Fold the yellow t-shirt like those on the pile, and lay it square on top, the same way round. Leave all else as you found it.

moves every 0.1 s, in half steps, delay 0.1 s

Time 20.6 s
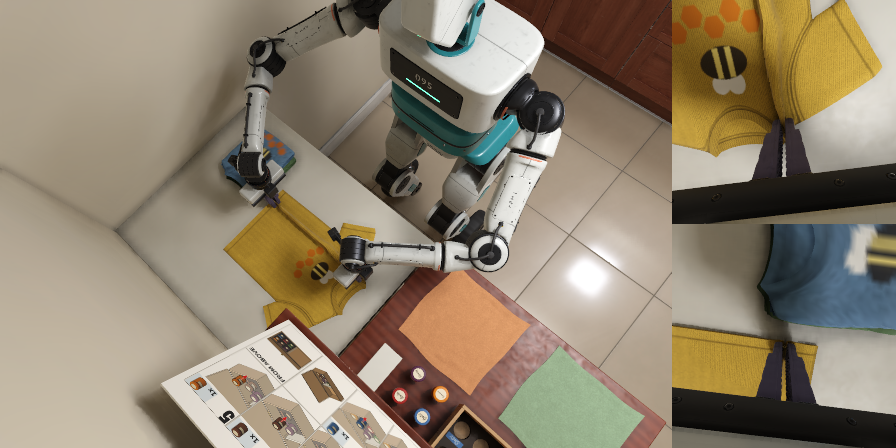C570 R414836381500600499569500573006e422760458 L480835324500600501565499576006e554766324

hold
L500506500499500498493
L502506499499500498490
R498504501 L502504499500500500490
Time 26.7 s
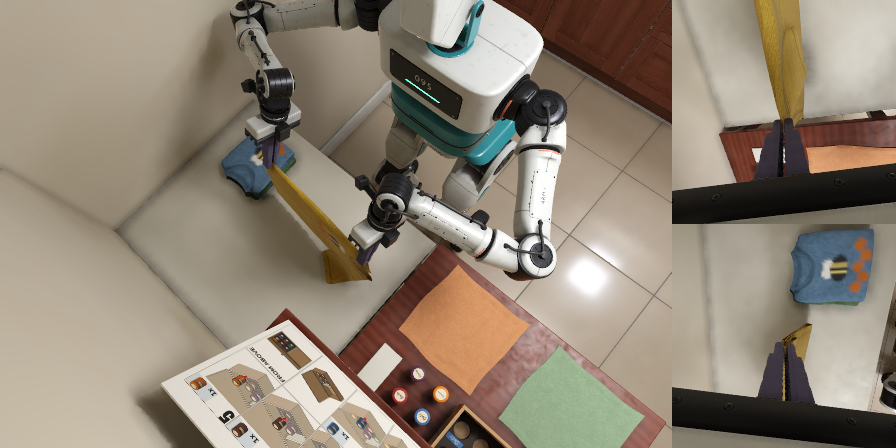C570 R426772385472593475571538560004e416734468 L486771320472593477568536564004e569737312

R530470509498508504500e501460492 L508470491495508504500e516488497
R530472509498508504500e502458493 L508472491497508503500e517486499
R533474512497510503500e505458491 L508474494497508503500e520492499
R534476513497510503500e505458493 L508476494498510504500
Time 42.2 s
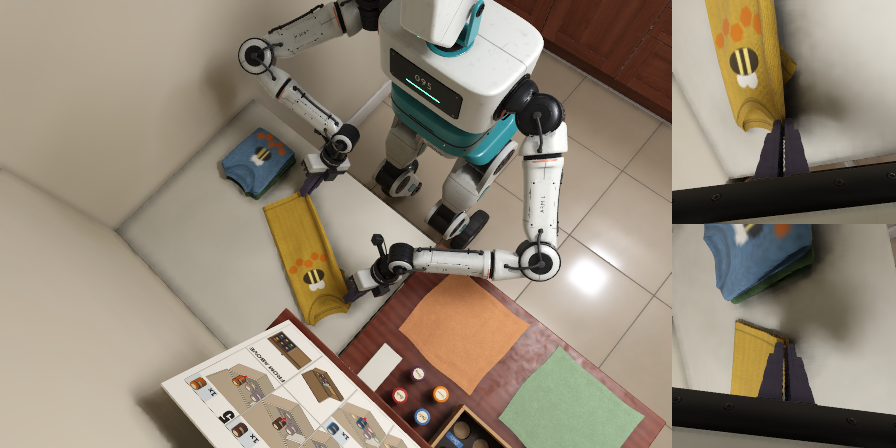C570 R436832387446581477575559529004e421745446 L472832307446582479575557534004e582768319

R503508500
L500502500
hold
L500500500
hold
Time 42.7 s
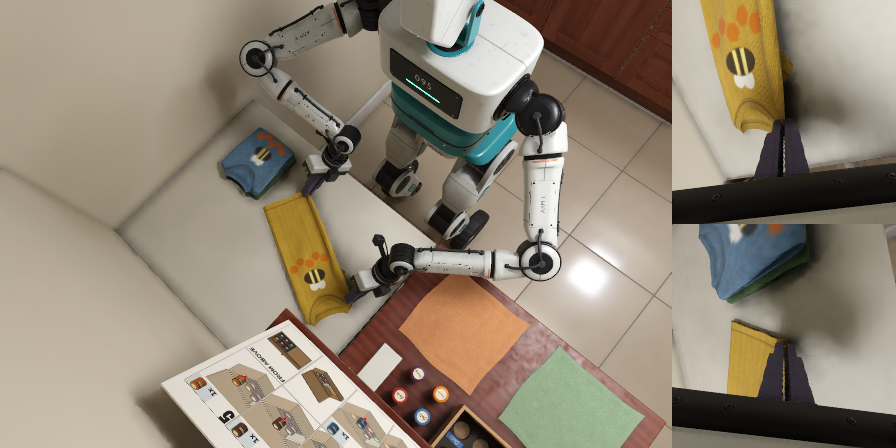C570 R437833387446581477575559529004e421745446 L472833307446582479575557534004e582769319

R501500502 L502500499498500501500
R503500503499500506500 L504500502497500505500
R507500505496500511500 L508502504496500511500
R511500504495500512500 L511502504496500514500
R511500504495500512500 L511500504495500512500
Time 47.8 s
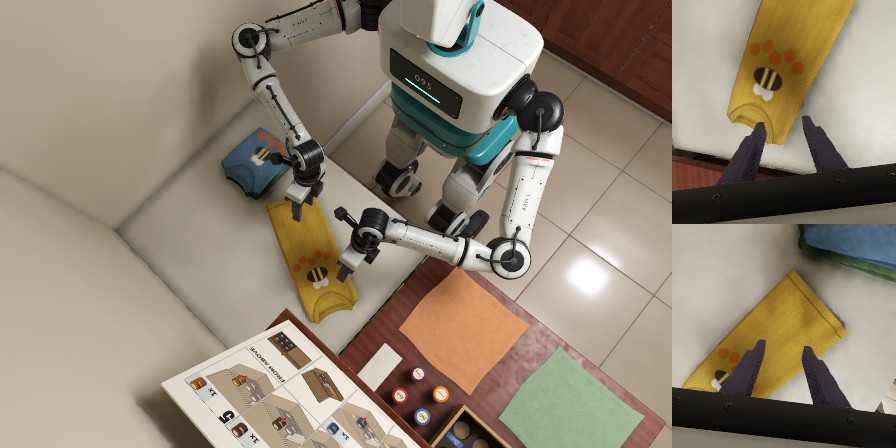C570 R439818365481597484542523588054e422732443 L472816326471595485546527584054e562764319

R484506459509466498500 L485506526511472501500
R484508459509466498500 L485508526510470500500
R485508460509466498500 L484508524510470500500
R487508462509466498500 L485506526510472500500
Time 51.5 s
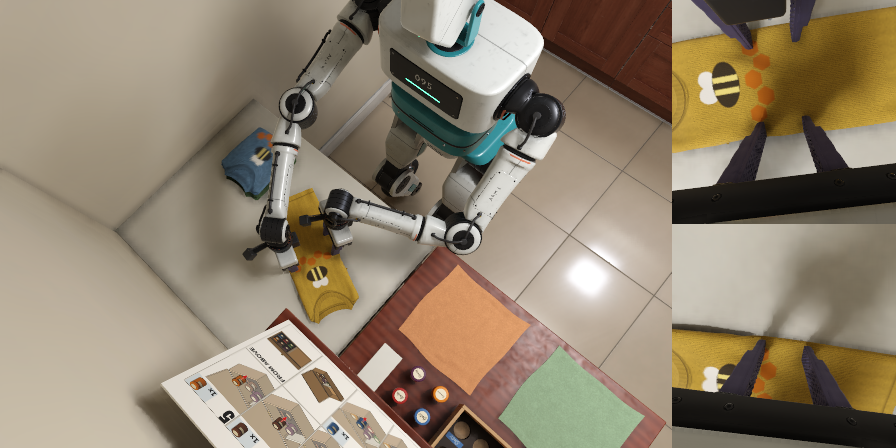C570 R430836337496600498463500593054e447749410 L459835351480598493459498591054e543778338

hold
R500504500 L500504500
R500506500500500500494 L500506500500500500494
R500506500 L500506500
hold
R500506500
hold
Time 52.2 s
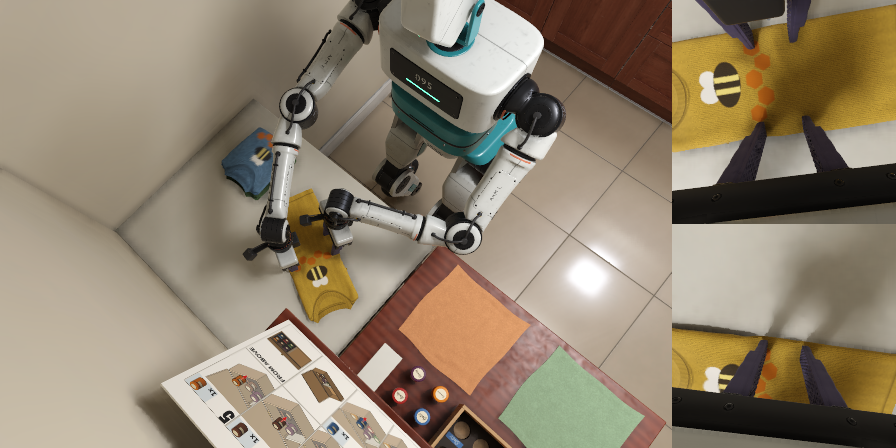C570 R430836337496600498463500593048e447749410 L459835351479598493459498591054e543778338

hold
hold
hold
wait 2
R500506500500500500495 L500506500500500500495
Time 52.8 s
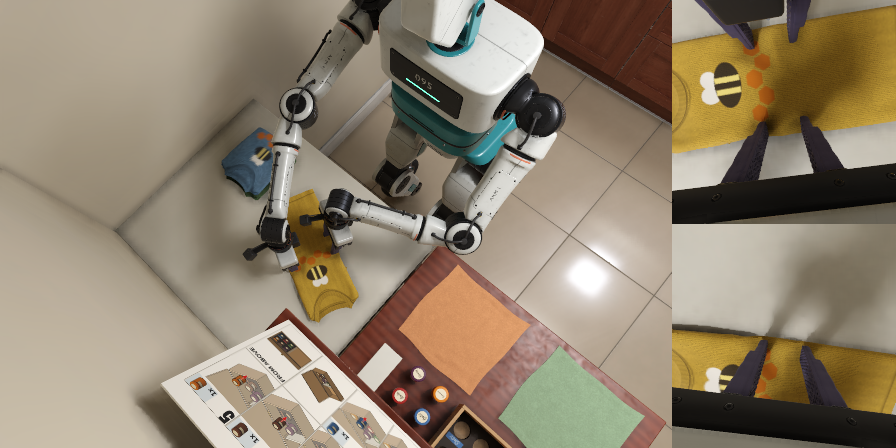C570 R430836337496600498463500593048e447749410 L459835351479598493459498591048e543778338

hold
R500506500500500500495
hold
hold
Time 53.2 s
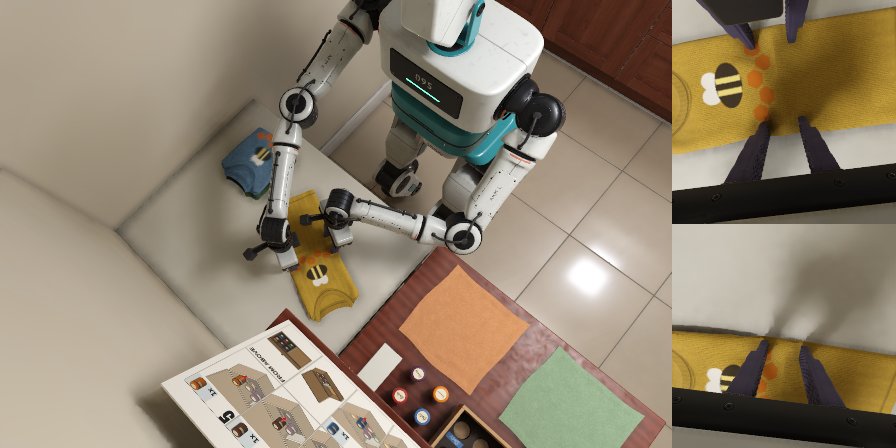C570 R430836337495600498463500593044e447749410 L459835351479598493459498591043e543778338

hold
R498506501502500499494 L502506499502500499495
hold
hold
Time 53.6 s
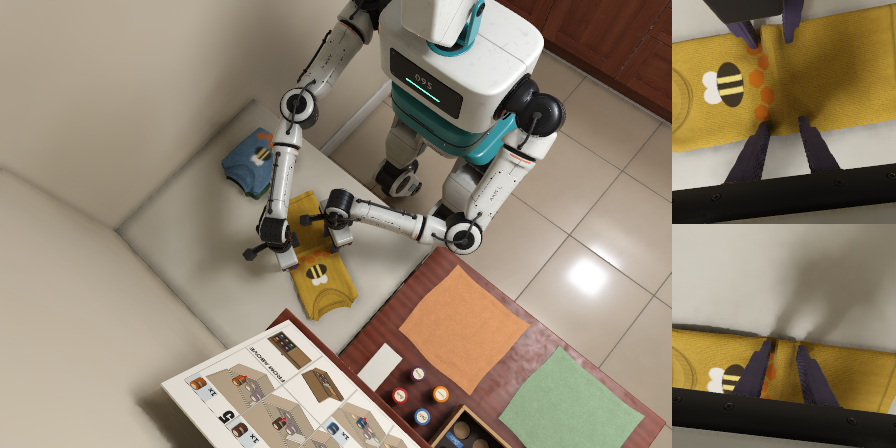C570 R430836337496600499463500593038e448749410 L459835351479598493460497591043e543778338

hold
R500506500500500500495 L500506500499500498495
hold
hold
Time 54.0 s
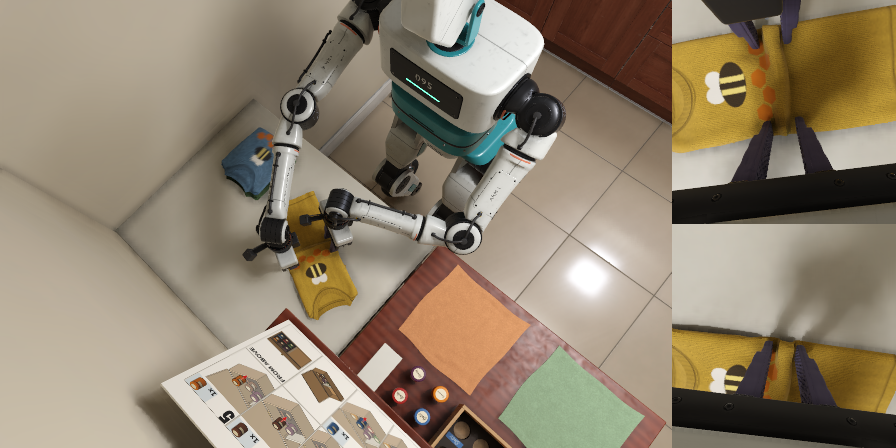C570 R430836337496600498463500593033e448749410 L459835351479598493460498591034e543778338

R498506501500500500495 L502506499502500499494
hold
L502506499500500500500
R498506501500502500494 L502506499500500500495
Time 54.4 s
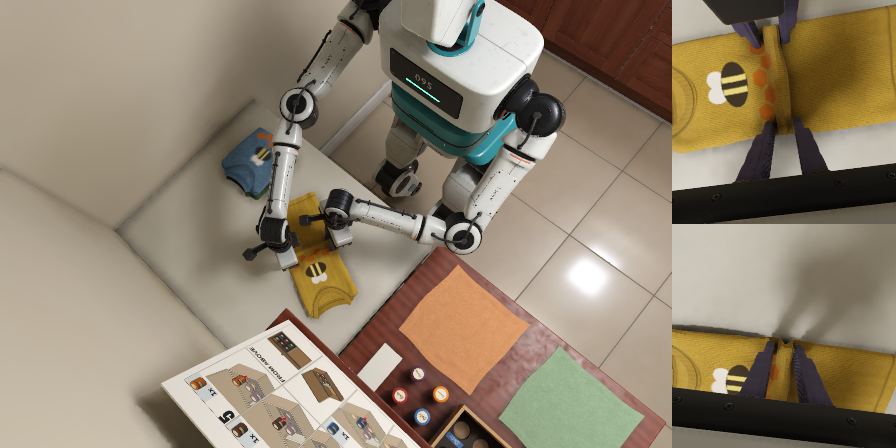C570 R430836337496600498463500593029e448749410 L459835351479598493460498591028e543778338

hold
R500506500
R500506500501500502495 L500506500500500500494
hold
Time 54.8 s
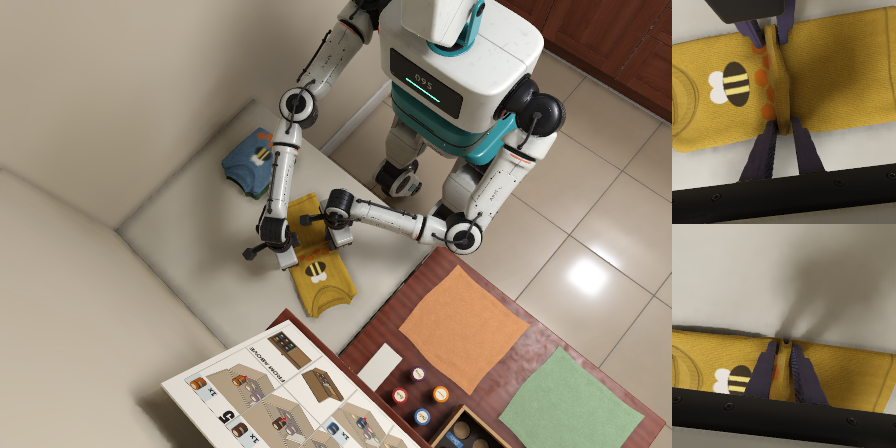C570 R430836337496600498464500593019e448749410 L459835351479597493460498592018e543778338

hold
R498506501500500500494 L502506499500500497495
hold
hold
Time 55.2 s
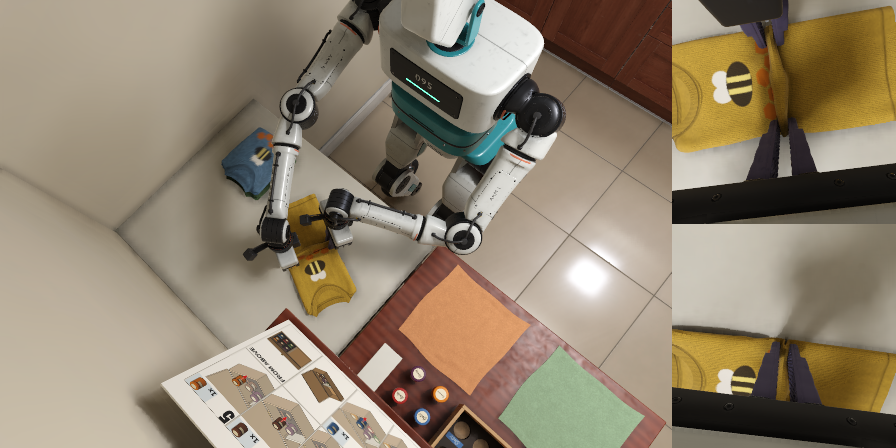C570 R430836337496600498464500593013e448749410 L459835351479598493460498592014e543778338

hold
R498506501500500500495 L501506502500500500495
L501504502
hold
hold
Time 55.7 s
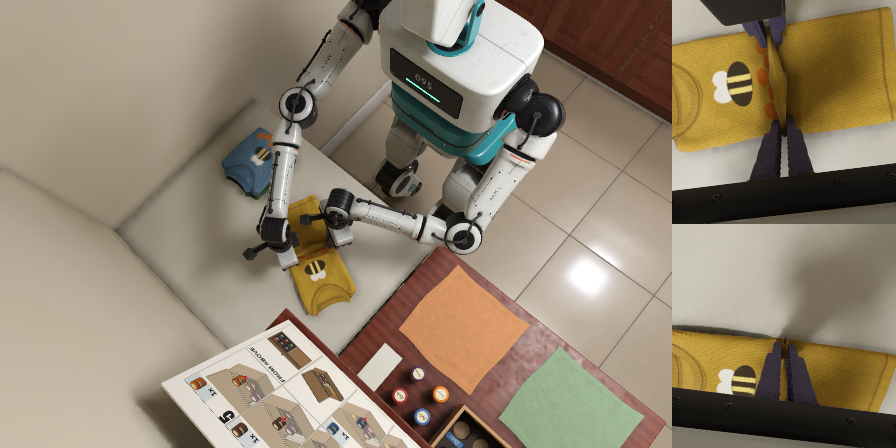C570 R430836337496600498464500593008e447749411 L459835351479597493460498592009e543778338

hold
R498504501
L502504499
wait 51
R498498501 L500498500
R498492501 L500490500
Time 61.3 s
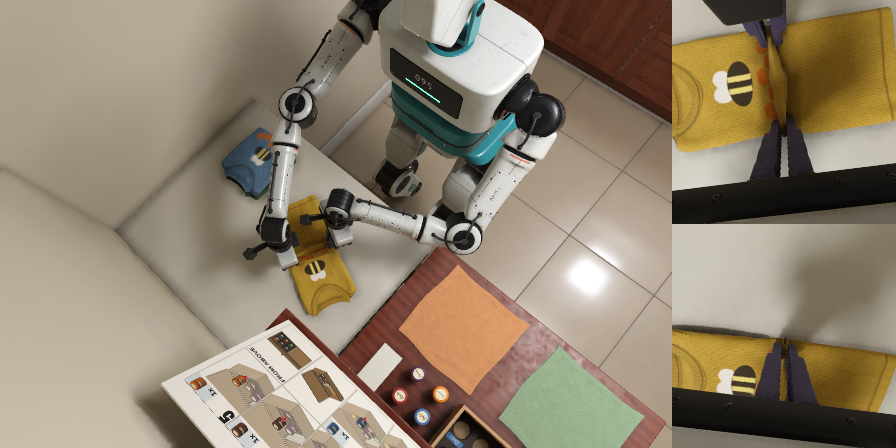C570 R430836337496600498463500593008e447749411 L459834351479598493460498592009e543778338

R500484500499500498500 L500484500499500498500
R500480500e488480507 L500478500
R500476500 L500476500499500498500
R499474498497500500500 L500474497
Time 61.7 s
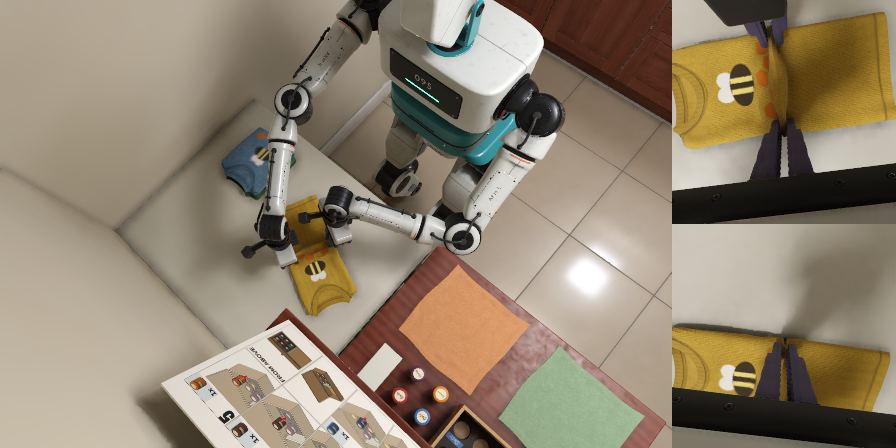C570 R430831337496600498463501593008e444746412 L459830351480598492460499592009e542777337

R500472500 L499474498499500498500
R500470500 L500472500497500500500
R502470499499500498500 L500470503497500500500
R499468498 L500468500
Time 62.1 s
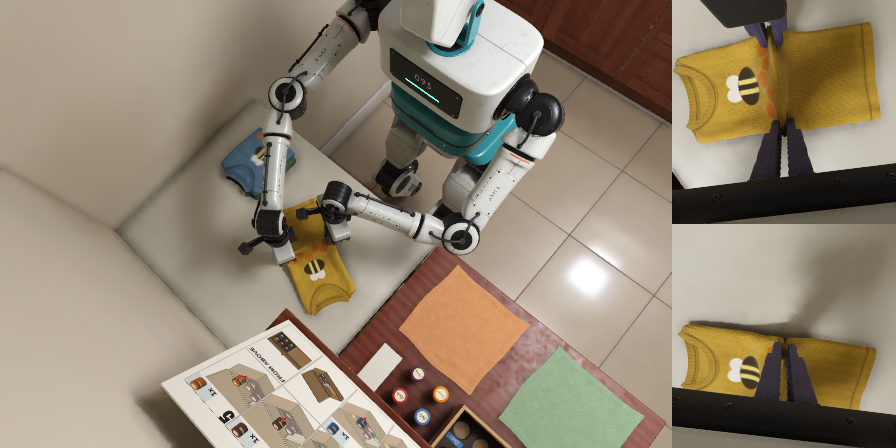C570 R430825337497600496464503593008e441742414 L459824351480598490460501592009e541774336

R500468500499500498500 L498468501499500498500
R500468500499500498500 L500466500497500497500
R500466500496500498500 L500464500496500498500
R500464500 L500464500
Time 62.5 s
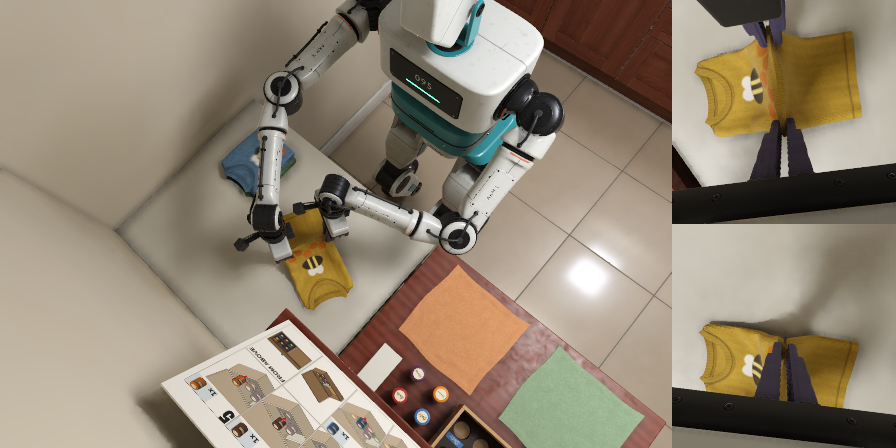C570 R430818337498600494464505593008e439738416 L459817351481598489460503592009e538771336

R500464500 L500464500497500500500
R500462500499500498500 L501464502
R500462500495500497500 L500464500496500498500e486474496
R500462500493500498500 L500464500493500495500e482462491
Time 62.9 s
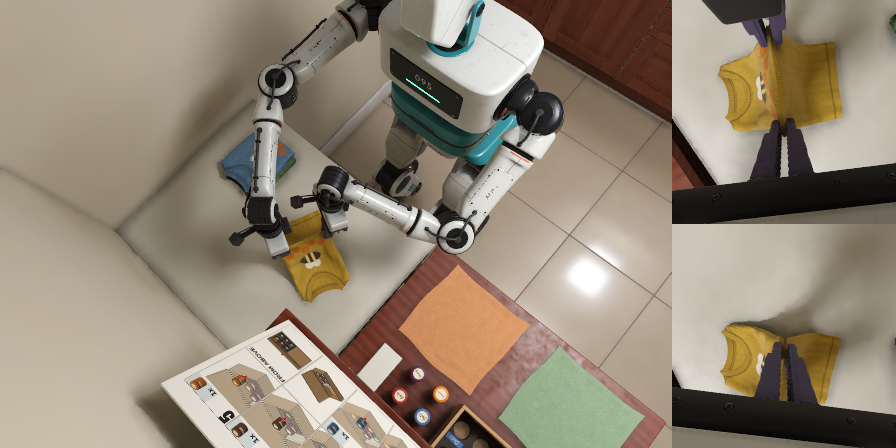C570 R430810337499600492464507593008e436735418 L459809351482597487460505591009e536767335

R500462500493500498500e484476518 L499464498492500496500e483454488
R502464499492500496500e484478518 L499464498492500496500e484452490
R500462497491500495500e484480521 L502462499492500496500e487452490
R502464499491500495500 L503462500492500496500e485448491
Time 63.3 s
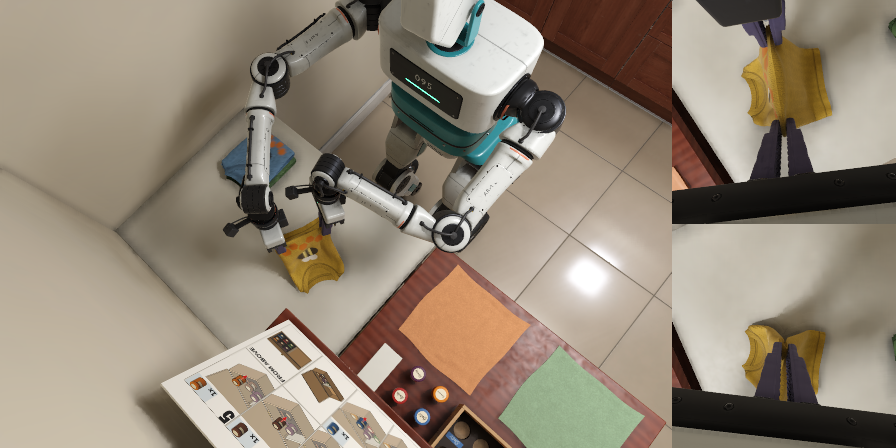C570 R430801337501599485464514592008e433730423 L459801351484597480460512591009e532757333

R500462500492500496500 L502462499492500496500e486446493
R501462502492500496500 L500462500492500496500e485446497
R501464502492500496500 L500464500492500496500e484446500
R498466501492500496500 L498466501493500495500e487450503
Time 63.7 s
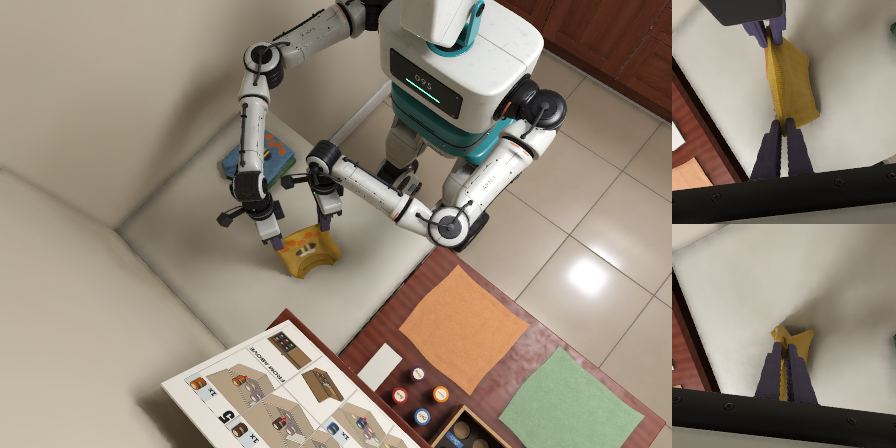C570 R430793337503598479464521591008e430727428 L459792351487596474460519590009e529745332

R497466500493500495500 L498466501495500497500e490452503
R497466500495500497500 L501468502493500498500e490448503
R500468500493500498500 L501468502493500498500e491450505
R501470502493500498500 L500468500493500498500e492452509
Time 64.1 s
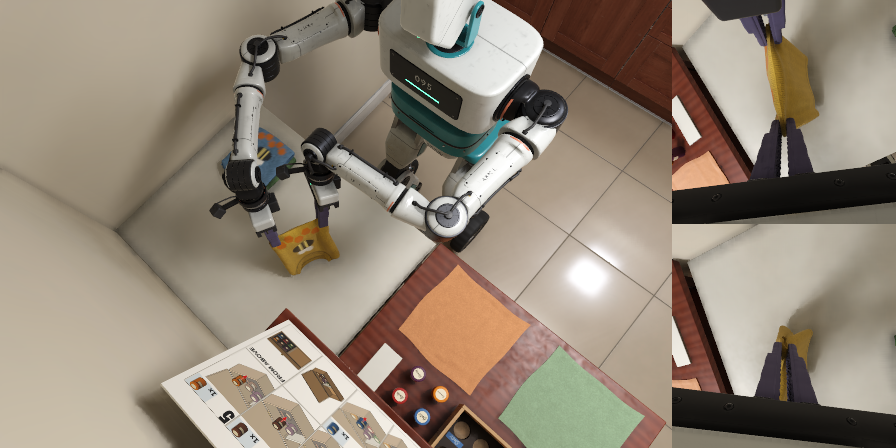C570 R430786337506596474465526590008e428725431 L459785351489594469461525589009e527734333

R500470500493500498500e491490515 L498470501493500498500e493456511
R501476502495500497500e493490514 L500476500495500497500e492468509
R500474500495500497500 L499476498495500497500e496466508
R501482502496500498500 L500482500496500498500e496472508
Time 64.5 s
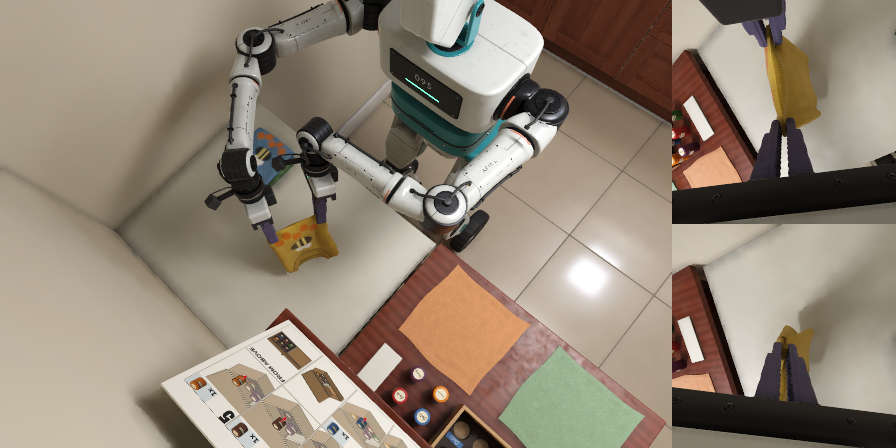C570 R430780337508595470466531589008e426723434 L459780351491593465461530587009e526726335

R500480500496500498500 L498480501496500498500e495476509
R500484500496500498500 L501482502496500498500e496478508
R500492500 L501490502e497486505
Le501492502
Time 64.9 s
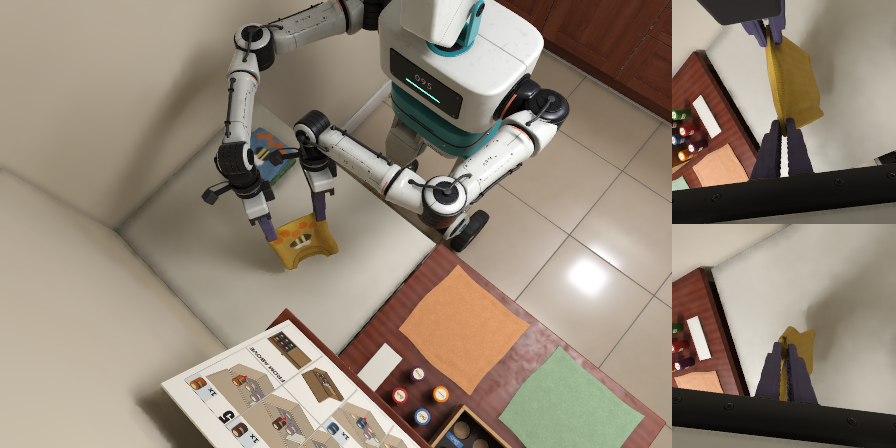C570 R430776337508594467466534588008e426722435 L459776351492592462462532587009e525721336

R502500499
hold
hold
hold
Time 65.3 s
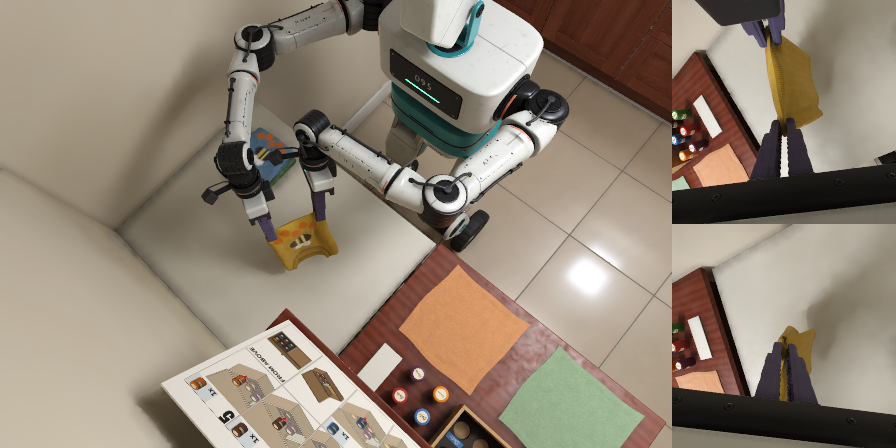C570 R430776337509594467466534588008e426722435 L459776351492592462462532587009e525721337

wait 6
L499500498
R496500498497502500500 L498500494497502500500
R492500494497506500500 L495500488497506500500e500490500
R488500492497508500500 L492500484497508500500e506482498
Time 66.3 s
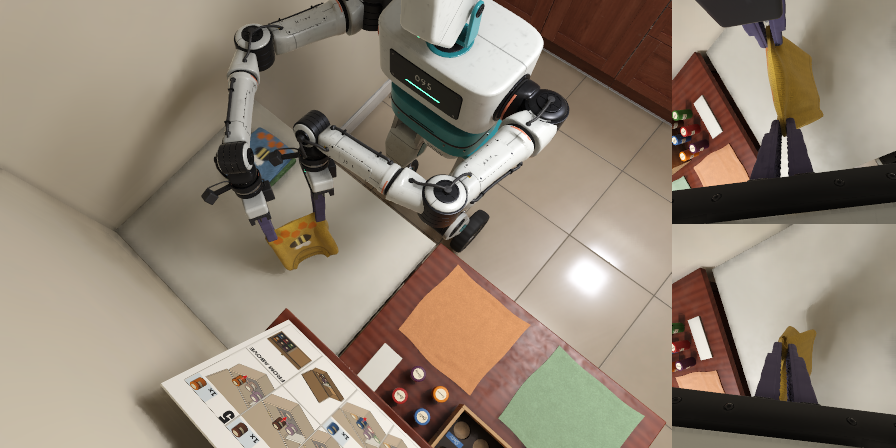C570 R430776337508594466467535588008e426722435 L459776350492592461463533587009e526720336

R488500489496508498500 L492500481497508500500e506484498
R485502489496508498500 L491500479496508498500e504490499
R483500488496510498500 L488500479496510498500
R484500487496512498500 L487500475496512498500
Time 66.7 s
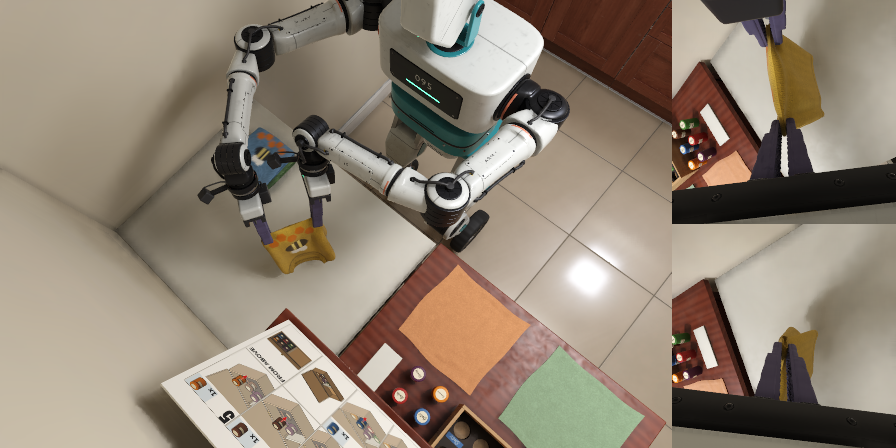C570 R427776334507593463473537589008e426723435 L457776346490591460469536588009e527718336

R483500486494512499500 L486500473494512499500
R482500484494512499500 L486500473494512499500
R481500487494514499500 L486500470494514499500
R482500484494514499500 L484502469494514499500
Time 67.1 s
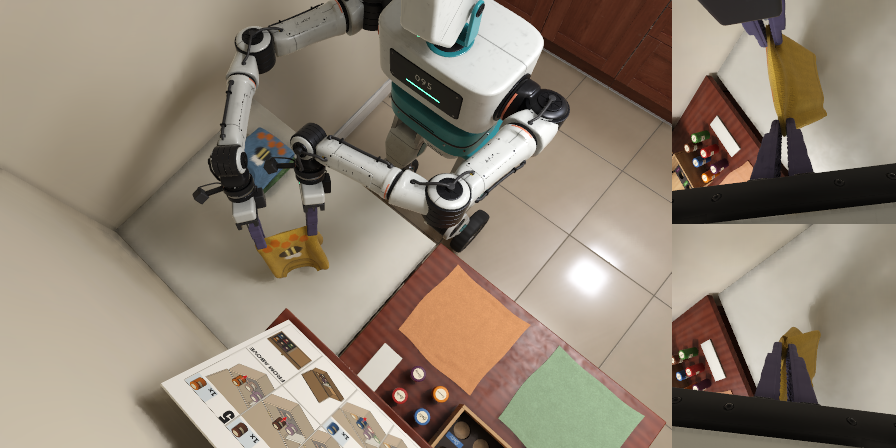C570 R423776331504591460482541590008e426723434 L454776340487590458477539589009e527718335

R482502484494514499500 L484502469494514499500
R480502483494514499500 L483500470494514499500
R480500483494514499500 L484498469494514499500
R482500484494514499500 L484498469494514499500
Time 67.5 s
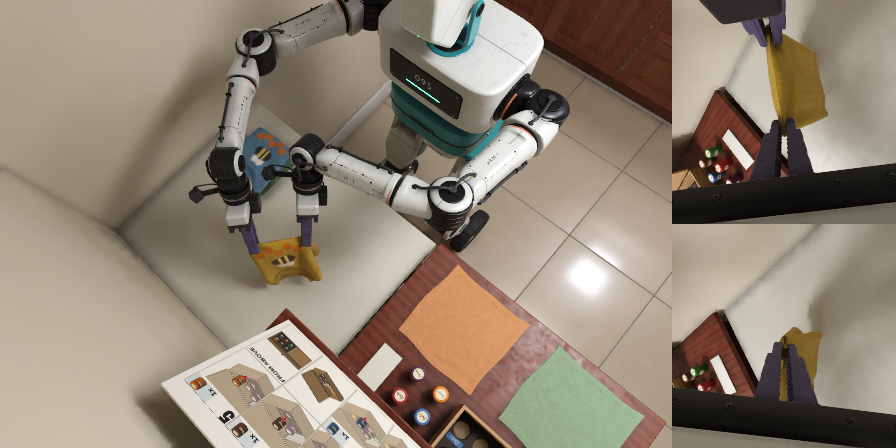C570 R418777327500590456492544589008e427724433 L450777333483588456487543590009e529719334

R482500484493514501500 L483500467493514501500
R482500484493514501500 L482502468494514502500
R483500483493514501500 L482502468496514501500
R483500483494514499500 L483500470494514499500
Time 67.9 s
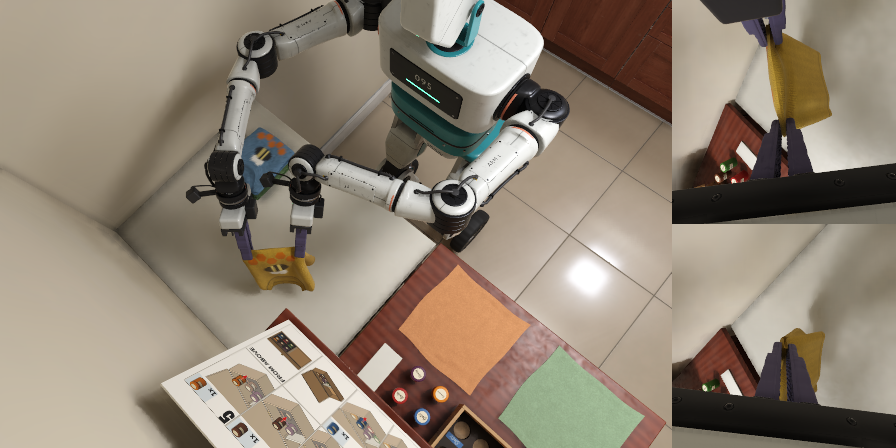C570 R414777324496587452501549587008e427725432 L446777326478586454497546588009e530720332

R483502486494514499500 L483498470493514501500
R486500486496514501500 L483500470494512502500
R487500485496512501500 L483502473496512501500
R487500485494512502500e504496492 L486500473496512501500
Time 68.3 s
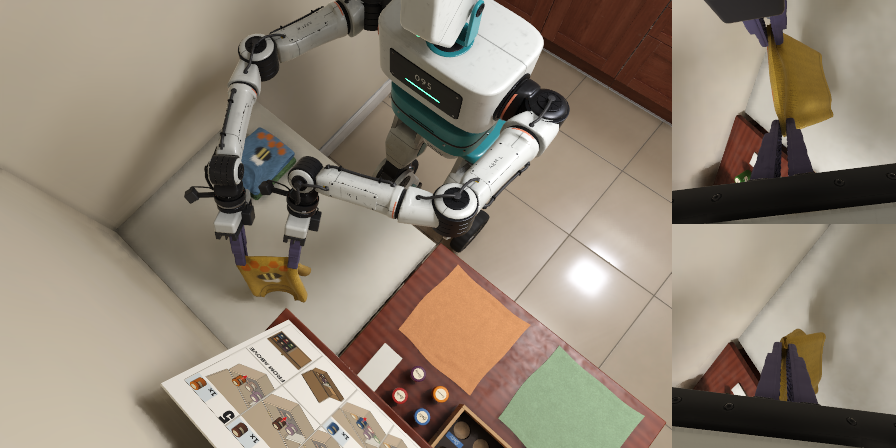C570 R411777320491586449510552585008e428725430 L443777319474584453505550586009e531721331

R487502490494510502500e500494497 L486500473496510501500
R490498490496510501500 L487500477496510501500
R490500490497510500500 L488502482496510501500
R492500491497508500500 L489502483496508501500
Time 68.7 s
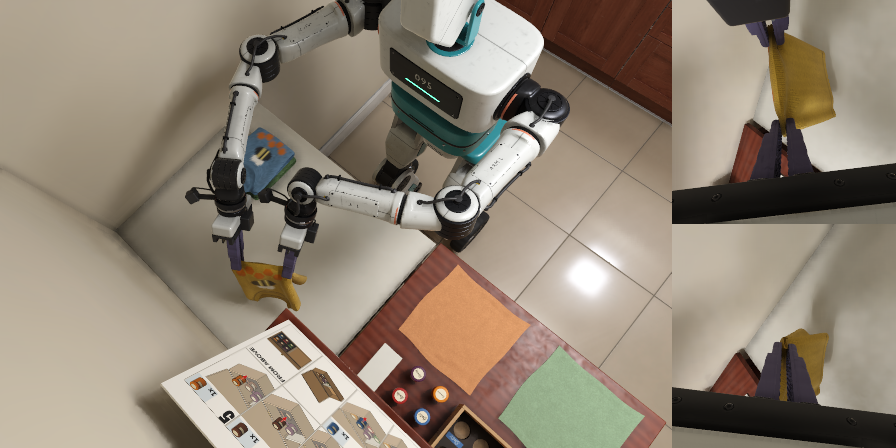C570 R408777318486584447516555582008e429725429 L440777314469583453512553584008e532721330

R494500492496506501500 L491500486497506500500
L495498494498504501500
R497500500
L500500500
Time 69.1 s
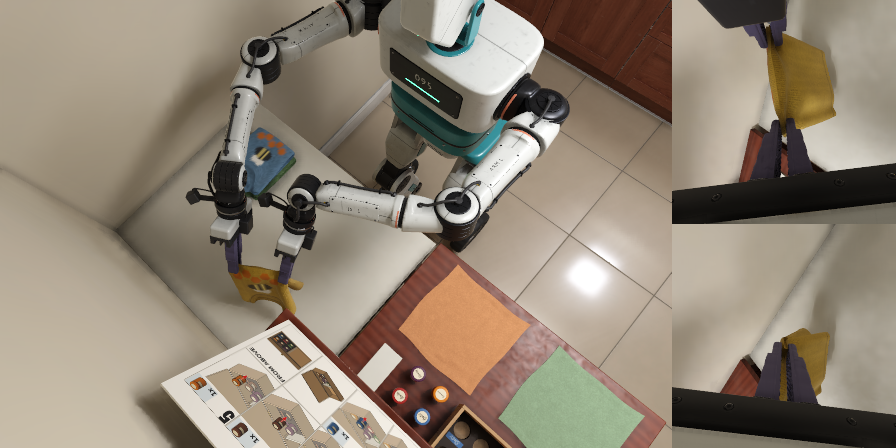C570 R407777316484583446519556580008e429725428 L438777311467582452515554583008e532722330

hold
hold
hold
hold
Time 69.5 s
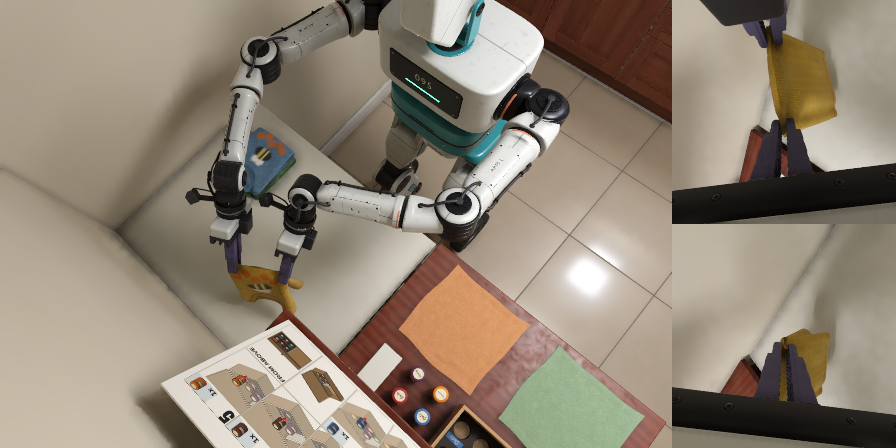C570 R407777316484583446519556580008e429725428 L438777311467582452515554583008e532722330

hold
Re502508496
R502500499e499526493
Re499540493
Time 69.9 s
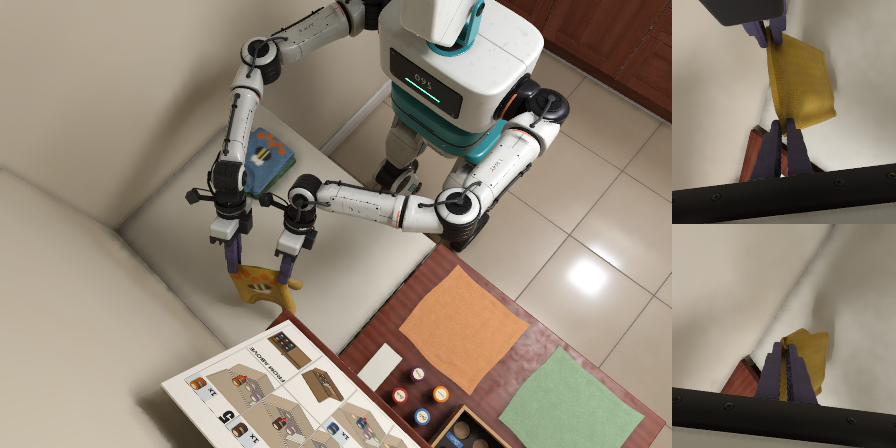C570 R407777316484583446519556581008e429727428 L438777311467582452515554583008e532722330

Re504542492
R498500501500500500500e504542492 Le500502500
R500498500e508556488
Re510546487
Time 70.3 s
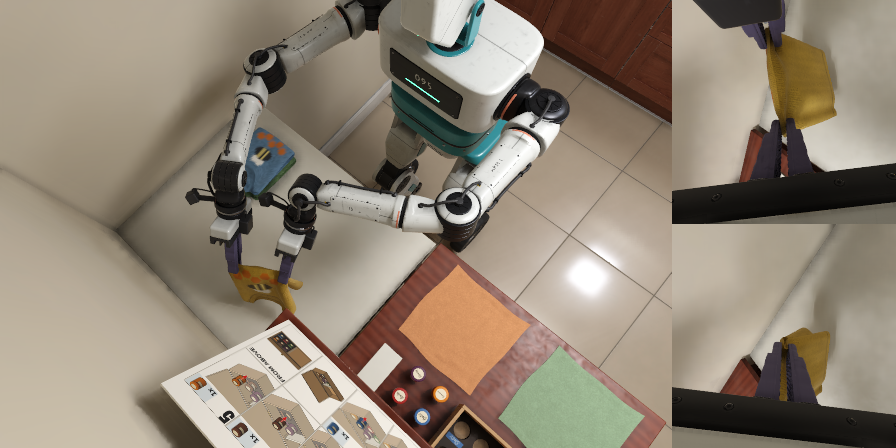C570 R407777316484583446519556581008e430737427 L438777311467582452515554583008e532722330

Re513540487
R500500500e514538486
Re517538483
Re519534482
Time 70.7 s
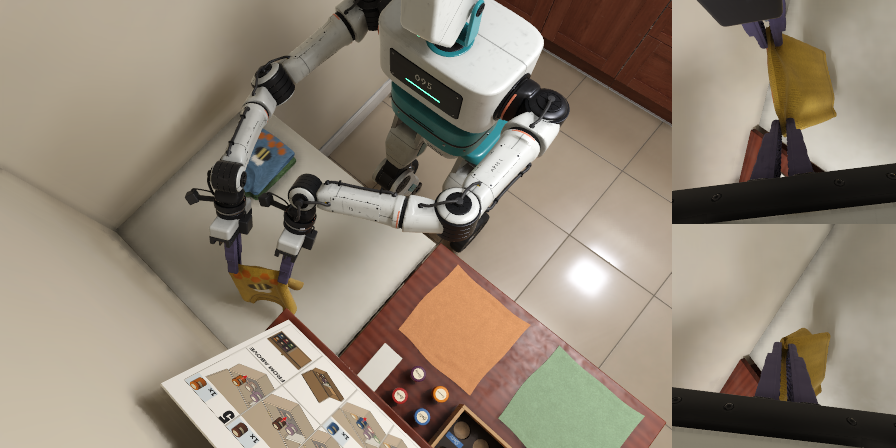C570 R407777316484583446519556581008e433745424 L438777311467582452515554583008e532722330

Re522534482
Re525532480
Re526528478
Re531528477
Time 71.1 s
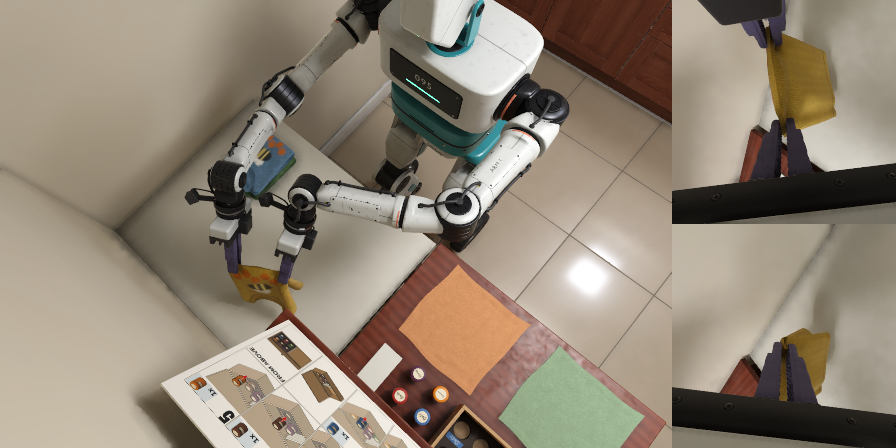C570 R407777316484583446519556581008e438752419 L438777311467582452515554583008e532722330

Re531522475
Re523514481
hold
hold
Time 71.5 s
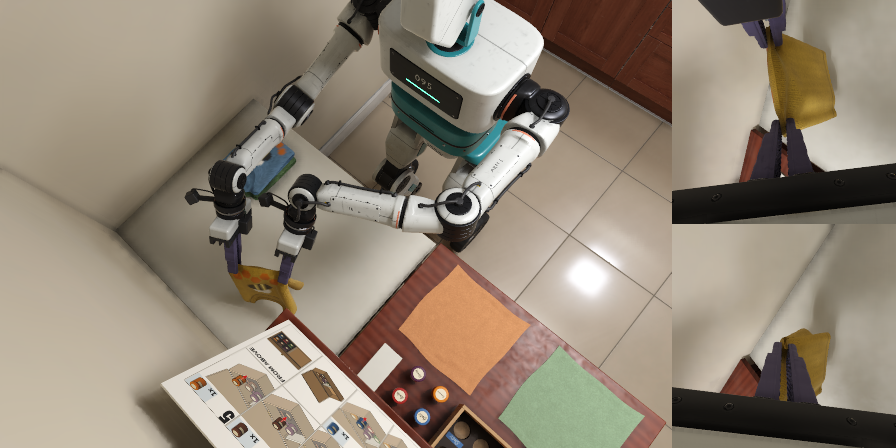C570 R407777316484583446519556581008e443755416 L438777311467582452515554583008e532722330

hold
hold
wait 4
B500500498
B500500489
